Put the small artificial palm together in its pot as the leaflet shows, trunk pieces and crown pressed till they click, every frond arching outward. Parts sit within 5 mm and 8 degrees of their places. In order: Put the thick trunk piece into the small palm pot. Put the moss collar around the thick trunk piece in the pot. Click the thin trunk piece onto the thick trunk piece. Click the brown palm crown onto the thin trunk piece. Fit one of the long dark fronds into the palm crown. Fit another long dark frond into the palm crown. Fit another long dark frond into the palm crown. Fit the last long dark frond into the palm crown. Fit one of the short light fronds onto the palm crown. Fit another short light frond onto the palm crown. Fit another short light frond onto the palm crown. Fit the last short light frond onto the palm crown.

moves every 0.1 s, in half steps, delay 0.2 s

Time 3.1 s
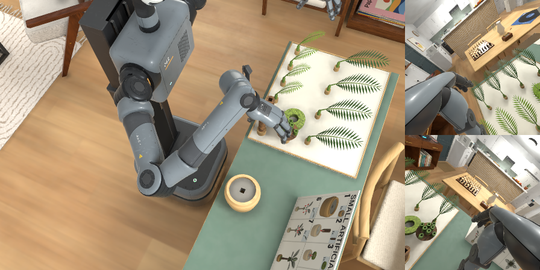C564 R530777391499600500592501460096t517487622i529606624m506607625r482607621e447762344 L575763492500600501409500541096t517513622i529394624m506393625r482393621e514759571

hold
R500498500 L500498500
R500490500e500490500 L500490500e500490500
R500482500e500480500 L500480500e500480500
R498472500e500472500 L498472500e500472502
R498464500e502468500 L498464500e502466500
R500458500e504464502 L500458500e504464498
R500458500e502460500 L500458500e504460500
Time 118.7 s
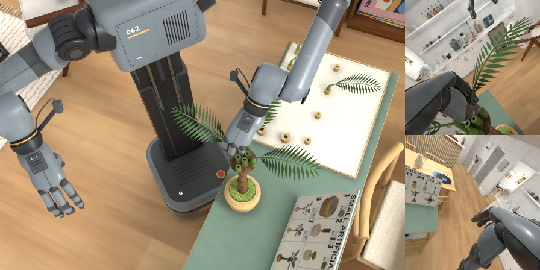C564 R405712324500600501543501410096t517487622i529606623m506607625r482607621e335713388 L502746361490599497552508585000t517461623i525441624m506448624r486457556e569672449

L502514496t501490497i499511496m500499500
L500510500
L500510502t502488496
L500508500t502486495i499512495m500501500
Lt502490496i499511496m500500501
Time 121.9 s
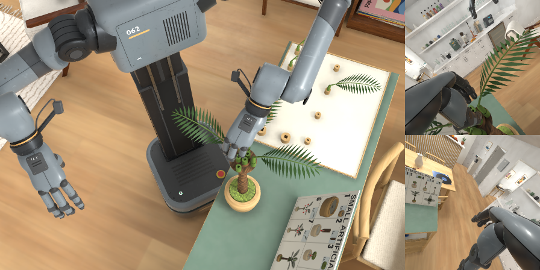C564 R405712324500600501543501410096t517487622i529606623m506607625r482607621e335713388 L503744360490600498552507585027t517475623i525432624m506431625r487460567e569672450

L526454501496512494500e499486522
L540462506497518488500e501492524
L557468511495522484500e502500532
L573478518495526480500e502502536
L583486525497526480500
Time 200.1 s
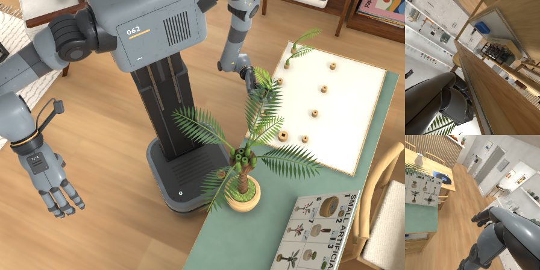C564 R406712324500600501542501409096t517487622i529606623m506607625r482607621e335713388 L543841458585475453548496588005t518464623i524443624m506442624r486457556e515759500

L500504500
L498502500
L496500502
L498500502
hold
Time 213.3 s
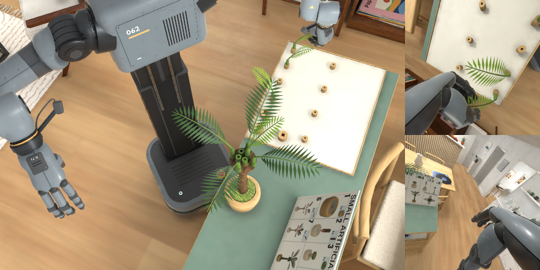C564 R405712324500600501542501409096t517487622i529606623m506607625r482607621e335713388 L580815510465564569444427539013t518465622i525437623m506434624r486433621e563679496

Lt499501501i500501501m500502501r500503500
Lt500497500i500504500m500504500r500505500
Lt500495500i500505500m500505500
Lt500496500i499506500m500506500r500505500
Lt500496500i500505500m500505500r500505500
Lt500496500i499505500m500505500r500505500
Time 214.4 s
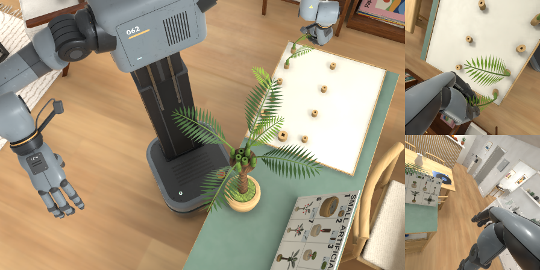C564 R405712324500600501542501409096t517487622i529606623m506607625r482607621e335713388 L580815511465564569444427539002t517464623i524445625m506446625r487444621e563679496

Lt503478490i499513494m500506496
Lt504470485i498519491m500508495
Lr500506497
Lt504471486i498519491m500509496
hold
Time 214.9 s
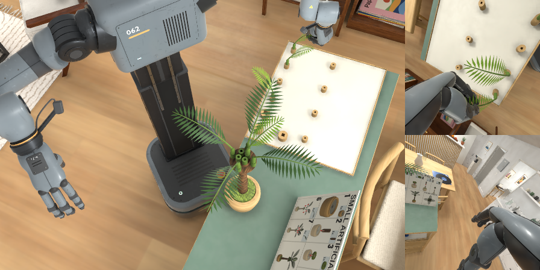C564 R405712324500600501542501409096t517487622i529606623m506607625r482607621e335713388 L580815511465564569444427539000t517461623i524447625m506448624r487450622e563679496

Lm500508496
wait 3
L500498502
hold
hold
L500500500
hold
L500498500
L500496500
L502494500
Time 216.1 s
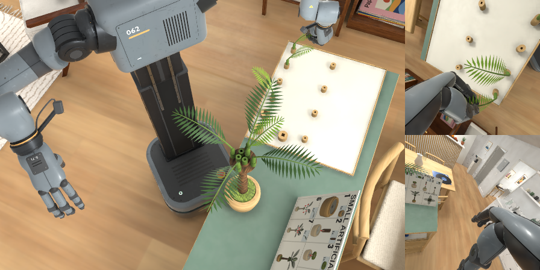C564 R405712324500600501542501409096t517487622i529606623m506607625r482607621e335713388 L580815511465564569444427539000t517461623i524447625m506449624r487451621e563679496

L502494500
L502492500
L500492502
L500492502
L500490500
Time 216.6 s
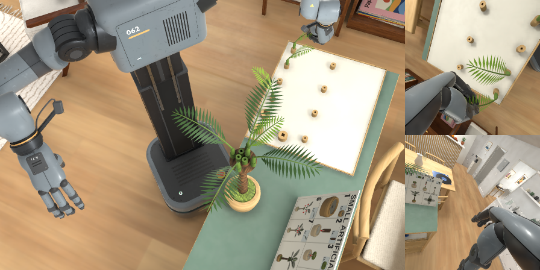C564 R405712324500600501542501409096t517487622i529606623m506607625r482607621e335713388 L580813511465564569444427539000t517461623i524447625m506449624r487451621e563677495

L500488500
L502488500
L502488500
L500488498
L500490498
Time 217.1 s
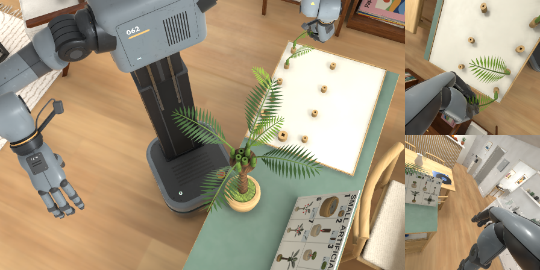C564 R405712324500600501542501409096t517487622i529606623m506607625r482607621e335713388 L580810511465564569444427539000t517461623i524447625m506449624r487451621e563675494

L502490498
L502492498
L500496500
L500498500
hold
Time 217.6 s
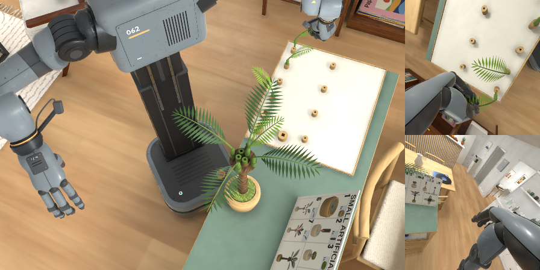C564 R405712324500600501542501409096t517487622i529606623m506607625r482607621e335713388 L581808510465564569444427539000t517461623i524447625m506449624r487451621e563672492

hold
L498486498498502500500m500507497
L496470496496508502500
L489462489490524505500
L477460479481538511500
L466460460473544517500
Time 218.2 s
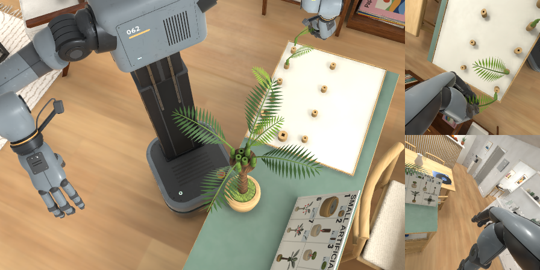C564 R406712324500600501542501409096t517487622i529606623m506607625r482607621e335713388 L580804510467565569445428542000t517461623i524447625m506449624r487451621e562668490

L457462445469548522500
L450462431464550526500
L446462419462550528500e481464473
L447464411462550528500e483472477
L447464411462548528500e487478475
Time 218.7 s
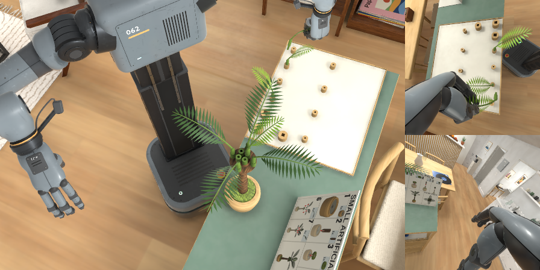C564 R405712324500600501542501409096t517487622i529606623m506607625r482607621e335713388 L572794498483578561481437575000t517461623i524447625m506449624r487451621e557656483

L445462411462548528500
L447460409464550528500
L445456409464552528500
L443454411464552528500e494492508
L441448411464554526500e492496528
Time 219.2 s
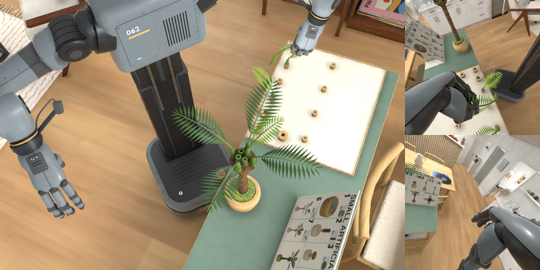C564 R405712324500600501542501409096t517487622i529606623m506607625r482607621e335713388 L558784472486591538533468589000t517461623i524447625m506449624r487451621e553649477

L441440413467554524500e494500534
L441436417467554522500e496504530
L442434419467556520500e500510528
L442428421467558518500e503510520
L442424423465558516500
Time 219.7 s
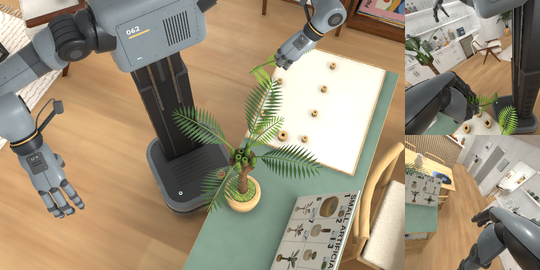C564 R405712324500600501542501409096t517487622i529606623m506607625r482607621e335713388 L543769448479596517577505564000t517461623i524447625m506449624r487451621e550647482

L444424427465556512500
L444422431465556510500
L443420437464556506500
L445422441462556502500
L447422441460554498500
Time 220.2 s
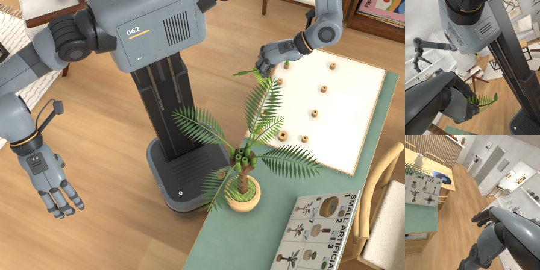C564 R405712324500600501542501409096t517487622i529606623m506607625r482607621e335713388 L527749426472596500596528510000t517461623i524447625m506449624r487451621e551649485

L451422441458552496500e528534496
L457422441456550494500e521522485
L463424442452546491500e501494478
L465428440451542487500e483470475
L467432440449540483500
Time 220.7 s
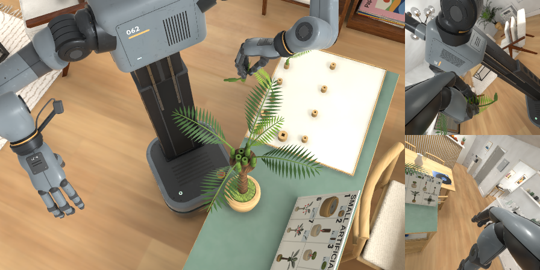C564 R405712324500600501542501409096t517487622i529606623m506607625r482607621e335713388 L514728409471593478586516452000t517461623i524447625m506449624r487451621e557656485

L470438436449538481500
L474446434449538477500
L480458433449536473500
L486472431452534469500e485482475
L486490431456534465500e494490464
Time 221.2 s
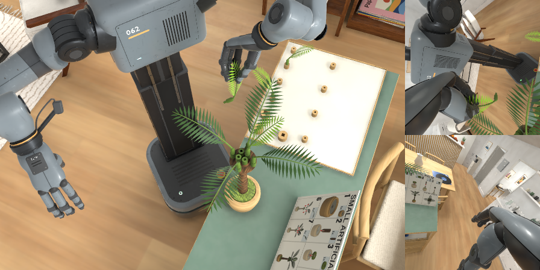C564 R405712324500600501542501409096t517487622i529606623m506607625r482607621e335713388 L505709390472581448560473425000t517461623i524447625m506449624r487451621e550646478

L484508433462534466500e495492454
L485522447474532466500e495494452
L490530463484526471500e496498456
L495532480491516481500e504504468
L500530494496506492500e509510480
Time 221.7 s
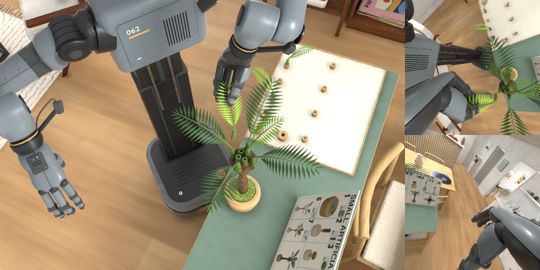C564 R405712324500600501542501409096t517487622i529606623m506607625r482607621e335713388 L501707372474567430520433429000t517461623i524447625m506449624r487451621e547642467

L502518500e509510490
L502506502e504504498
hold
hold
hold
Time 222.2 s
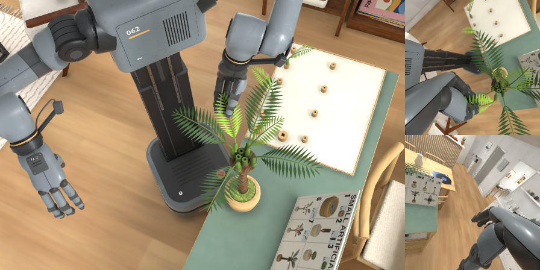C564 R405712324500600501542501409096t517487622i529606623m506607625r482607621e335713388 L500713369475566429509429431000t517461623i524447625m506449624r487451621e548643462

L500500500
L508502506
L517506513
L521508517502500500500
L517512515
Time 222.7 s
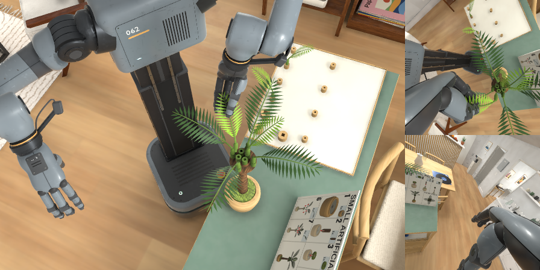C564 R405712324500600501542501409096t517487622i529606623m506607625r482607621e335713388 L500713369475566429509429430000t517461623i524447625m506449624r487451621e548644462

L510514509
L502514502
L498512498
hold
hold
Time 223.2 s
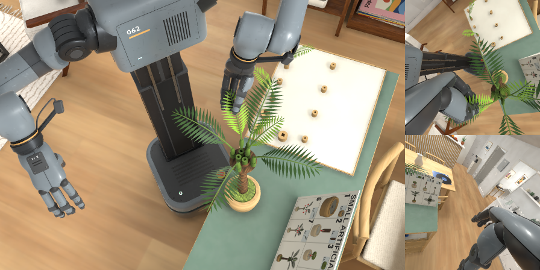C564 R406712324500600501542501409096t517487622i529606623m506607625r482607621e335713388 L504716372475566430509429430000t517461623i524447625m506449624r487451621e551645465

hold
hold
L500502502
L502506502
L502508502
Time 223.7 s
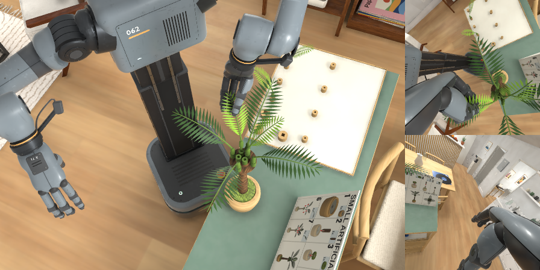C564 R405712324500600501542501409096t517487622i529606623m506607625r482607621e335713388 L504717372475567430509429430000t517461623i524447625m506449624r487451621e550645464

L500510500
L500512500
L500512500
L500512500
L500510500
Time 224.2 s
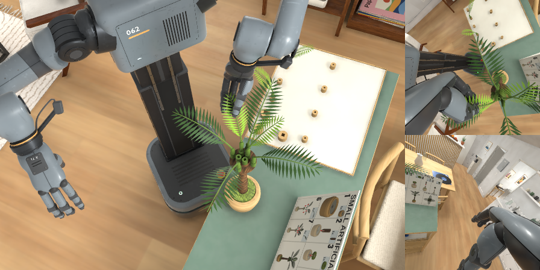C564 R405712324500600501542501409096t517487622i529606623m506607625r482607621e335713388 L504720372475567430509429430000t517461623i524447625m506449624r487451621e551646464

L500510500
L500510500
L502512500
L502512500
L500510500
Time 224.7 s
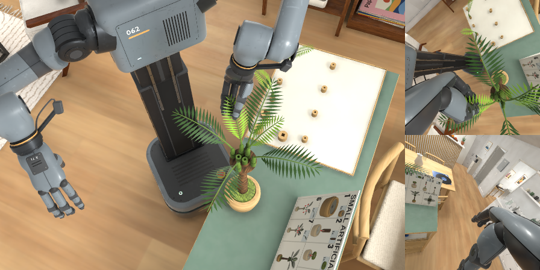C564 R405712324500600501542501409096t517487622i529606623m506607625r482607621e335713388 L504723372475567430509429430000t517461623i524447625m506449624r487451621e551646463

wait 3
Lt502484494i499509496m500503498r500502499
Lt500499500i500501500m500501500r500501500
L502500498t500501500i500499500m500499500r500499500
Lt500501500i500498500m500498500r500498500
L500500498t500501499i500498499m500497499r500497500
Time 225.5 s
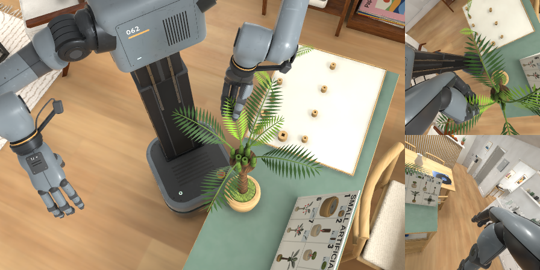C564 R405712324500600501542501409096t517487622i529606623m506607625r482607621e335713388 L504724373475567430509429430000t517463624i524447625m506449625r487451621e551646463

Lt500502500i500497500m500497500r500497500
Lt500509500i501490500m500490500r499489500
Lt500511500i501489500m500488500r499484501
Lt500507500r499487500
hold
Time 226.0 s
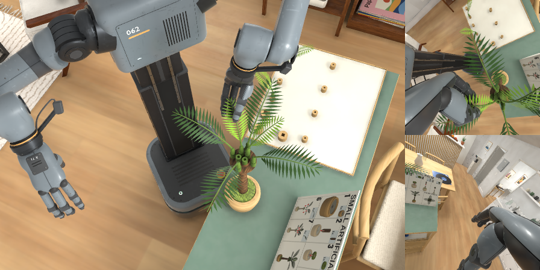C564 R405712324500600501542501409096t517487622i529606623m506607625r482607621e335713388 L504724372475567430509429430011t517468623i525440625m506441624r487443621e551646462

L502496502
L507484516
L512470535
L519460549
L521456553
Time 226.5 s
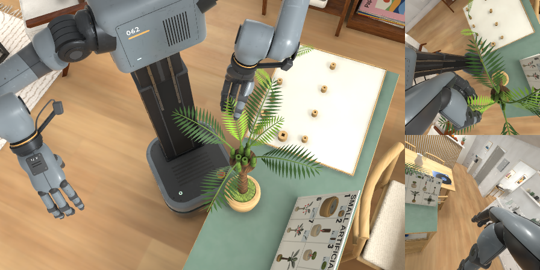C564 R405712323500600501542501409096t517487622i529606623m506607625r482607621e335713388 L505722374475567430509429430023t517473623i525434624m506434624r486433621e551646464

L514470535e512518541
Le491492516
Le480478505
Le478474505
Le476472507
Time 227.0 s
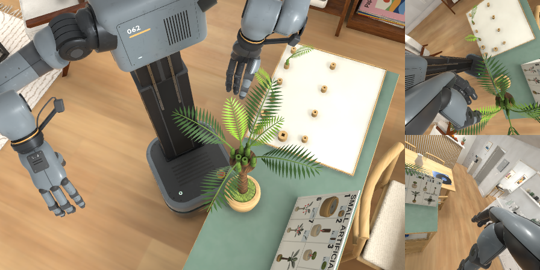C564 R406712324500600500542501409096t517487622i529606623m506607625r482607621e335713388 L509715383475566429509429430023t517473623i525434624m506434624r486433621e555651477

L500498504t500502500i500497500m500497500r500497500e473474509
L509488523502500502500t500505500i500495500m500494500r500495500e493498524
L514480543508500504500
L509504559520502509500
L502536568533502512500
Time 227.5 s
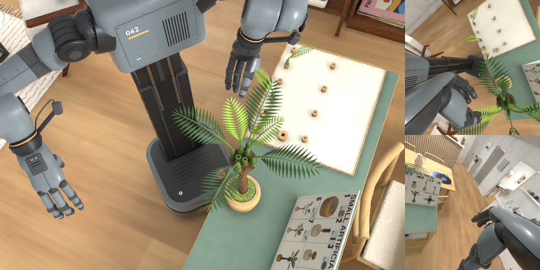C564 R405712324500600501542501409096t517487622i529606623m506607625r482607621e335713388 L509713386474567431510430429030t517476623i526430624m506430624r485430621e550646480

L498562574541500514500
L496576576541498514500
L502588576539496512500
L512596575535492512500
L522598571530486510500
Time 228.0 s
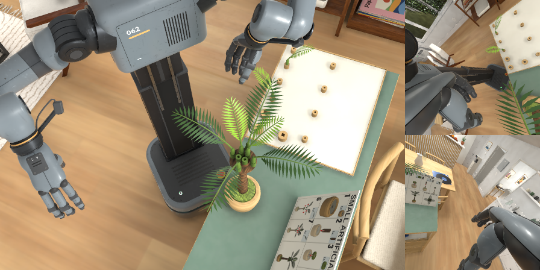C564 R405712324500600501542501409096t517487622i529606623m506607625r482607621e335713388 L509727406465582454517457411033t517478623i526429624m506428624r485428621e556654484

L528596566524484507500
L529588558516484505500
L523578551512484501500
L519576551510484499500
L517586559506482498500
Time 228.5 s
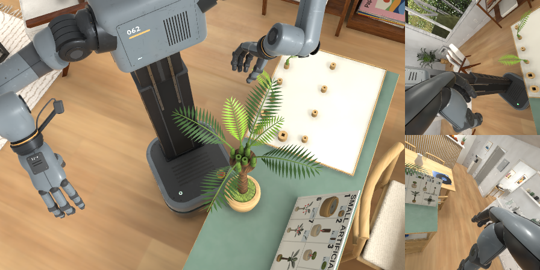C564 R406712324500600501542501409096t517487622i529606623m506607625r482607621e335713388 L515754424463587468532479407033t517478623i526429624m506428624r485428621e562665487

L518594569504478496500
L518592579500478492500
L517586583497480490500
L515578585495480488500
L509572583493480486500
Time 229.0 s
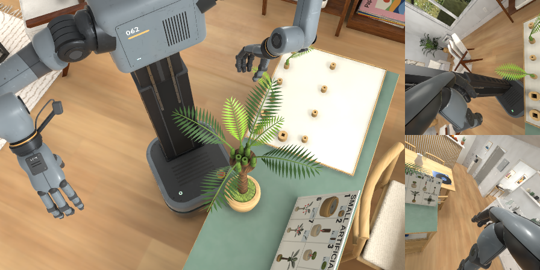C564 R405712324500600501542501409096t517487622i529606623m506607625r482607621e335713388 L520778442472589465548481414033t517478623i526429624m506428624r485428621e560661487

L504560578491482483500
L500548576489482481500
L498538570487484481500
L498530564487484481500
L499520550487486483500
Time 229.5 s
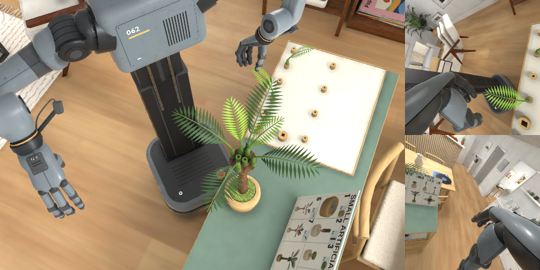C564 R405712324500600501542501409096t517487622i529606623m506607625r482607621e335713388 L522795463492588453558466426033t517478623i526429624m506428624r485428621e560662487

L502512538489490485500
L502508532491492485500e490508535
L500506532487490485500e486508539
L498504534485488483500e493512526
L498504532481486483500
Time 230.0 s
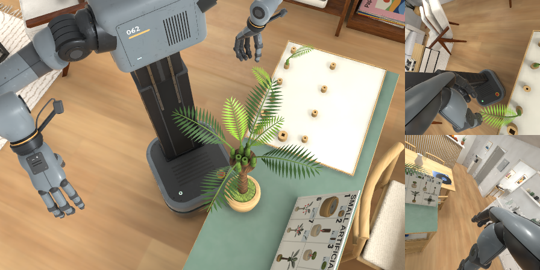C564 R405712324500600501542501409096t517487622i529606623m506607625r482607621e335713388 L523799475511582444559449437033t517478623i526429624m506428624r485428621e559665494

L501502522479486483500
L503502512481488485500
L504502506483490489500
L506508494488494493500
L509516484496498496500
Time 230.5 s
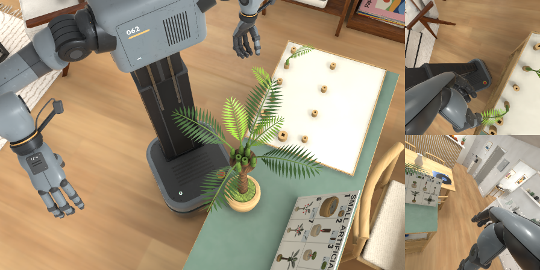C564 R405712324500600501542501409096t517487622i529606623m506607625r482607621e335713388 L524800480531566431556429457033t517478623i526429624m506428624r485428621e560673498

L509514484
L503506490500500500500
hold
L500500500
Lt500499500r500501500
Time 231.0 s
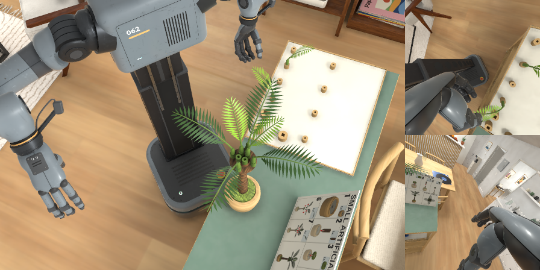C564 R405712324500600501542501409096t517487622i529606623m506607625r482607621e335713388 L525802477533564430555427459033t517478623i526429624m506428624r485428621e562676498

L504508492t500495500i500504500m500504500r500505500
L511522479498500500500
L518534467i500504500m500504500
L522536463t500497500m500501500
L520534463t501489498i500505499m500502500
L516532465t500499500i500501500m500501500
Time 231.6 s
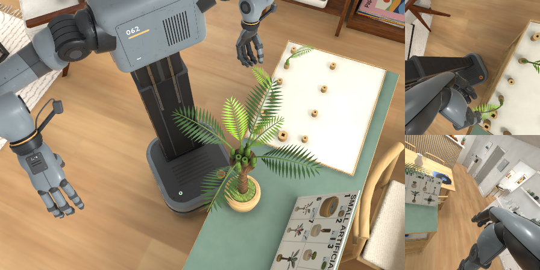C564 R405712324500600501542501409096t517487622i529606623m506607625r482607621e335713388 L528806473533563430555427460025t517474623i525432624m506432624r486433621e563680498

L512528471t501493498i500505499m500503499
L509520478t500505501i500498501m500501500
L505512486
Lm500499501
Li500499500
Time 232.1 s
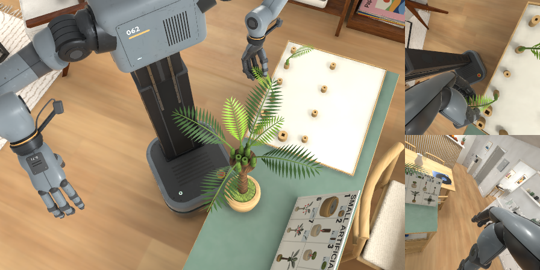C564 R405712324500600501542501409096t517487622i529606623m506607625r482607621e335713388 L532814464532563430555427460016t517467622i525436624m506434624r486433621e565688496

Li500501500r500501500
Lt500496500i499506500m500505500r500505500
hold
Lt500496500i499506500m500505500r500505500
Lt500496500i499506500m500505500r500505500
Lt500496500i499506500m500505500r500505500
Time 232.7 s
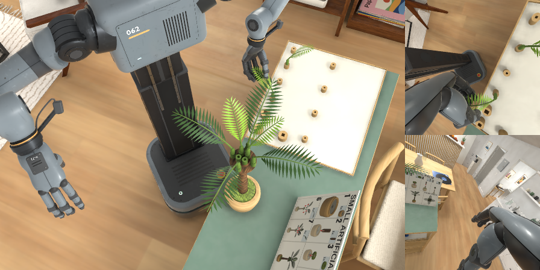C564 R405712324500600501542501409096t517487622i529606623m506607625r482607621e335713388 L532815464533563430555427460016t517470623i525438625m506437625r486437621e565688496

Li499506500m500505500r500506500
Lt499496500i499506499m500505500r501506500
Lt499496500m500505500r501506500
Lt500496500i500502499m500505500
Lt501493498i500506498m500501499r501506500
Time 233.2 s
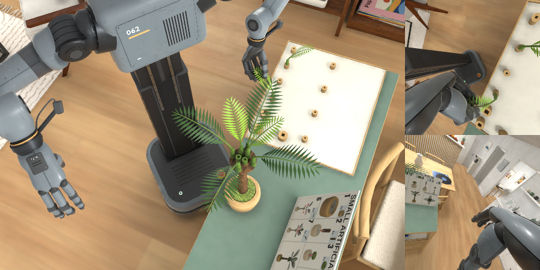C564 R405712324500600501542501409096t517487622i529606623m506607625r482607621e335713388 L532815464533563430555427460003t517465623i524446625m506444625r487444621e565688496

Lt503482493i499513495m500503497
Lt504472486i498519491m500506495
Lt504471486i498519491m500507496r500506497
Lt504471486i498521491m500507497r501507496
Lt504472486
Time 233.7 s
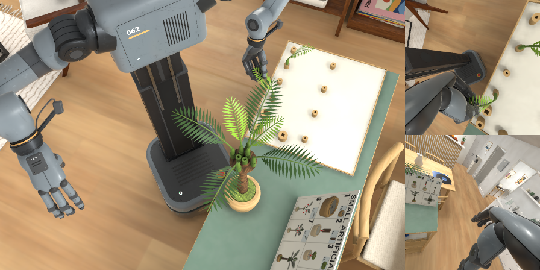C564 R405712324500600501542501409096t517487622i529606623m506607625r482607621e335713388 L532815464533563430555427460000t517461623i524447625m506448623r487450622e565688496

hold
Li498520490r500505497
hold
L500500498
hold
L500500498
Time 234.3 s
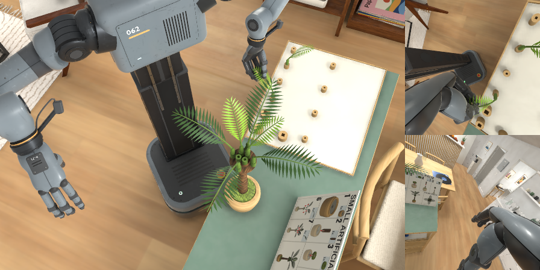C564 R405712324500600501542501409096t517487622i529606623m506607625r482607621e335713388 L532815464533564430555427460000t517462623i524448625m506449623r487451621e565688496

hold
L500500498
Lt504471486m500505498
hold
L500496498
L500494498
L500494500
L498494500
L496492500
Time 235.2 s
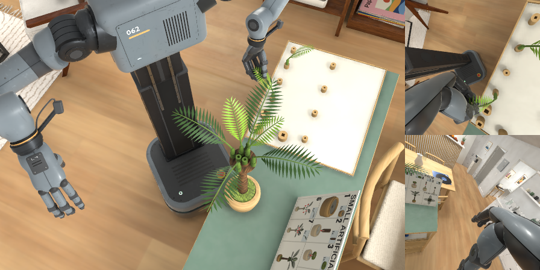C564 R405712324500600501542501409096t517487622i529606623m506607625r482607621e335713388 L532814463533564430555427460000t517461623i524448625m506449624r487451621e565688496

L498490500
L498490500
L498490500
L498490500
L498488500
